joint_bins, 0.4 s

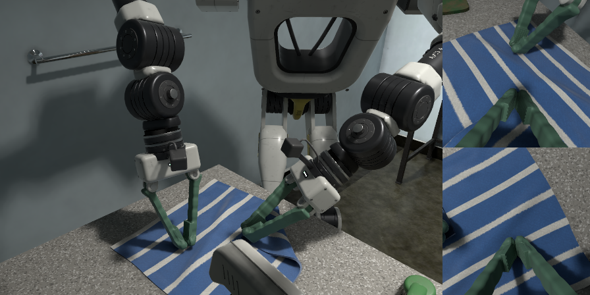R joints -51 146 45 83 -35 10 110, 704 -314 926, 29 19 -94, 55 -84 0, 0. L joints 103 -5 -103 47 -29 20 -110, 680 -197 929, 11 -74 -67, -99 -15 0, 0. Torso joints 479. Camera 1212 -224 1365, -89 -4 -45, -5 100 0

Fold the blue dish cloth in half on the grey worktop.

128 128 128 129 128 128 128 0 130 137 130 141 127 124 129 1 128
